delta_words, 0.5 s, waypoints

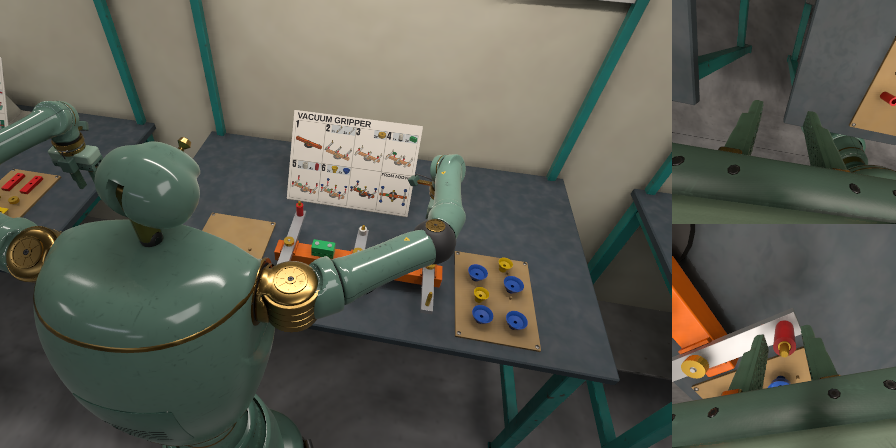R 307 893 855, 0 100 0, 36 0 93, 37. L -640 777 873, 0 100 0, 98 0 -18, 45. Base. Camera 1019, 2 72 69, 100 -3 0

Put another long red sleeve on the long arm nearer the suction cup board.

R left 62 up 55 near 3 ccw 3 L right 0 B500500500
